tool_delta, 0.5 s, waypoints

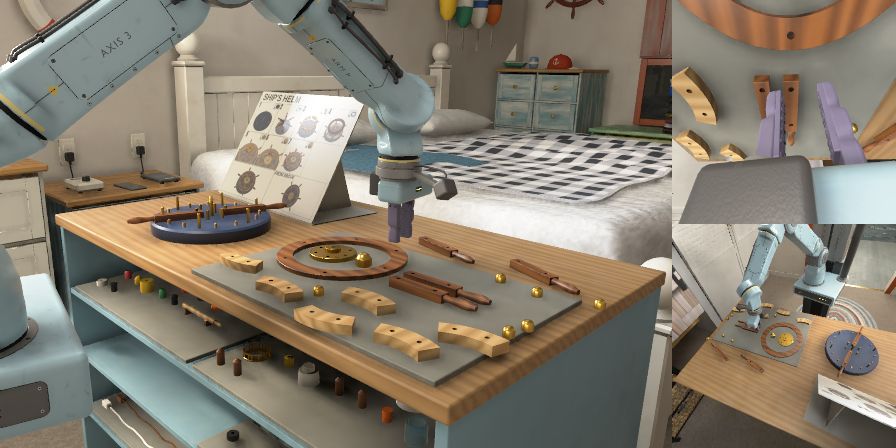R 96 251 903, 0 100 0, 59 0 81, 26. Base. Camera 332, 0 25 97, 100 -1 0

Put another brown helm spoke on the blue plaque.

R432485524501500520500 B500500500
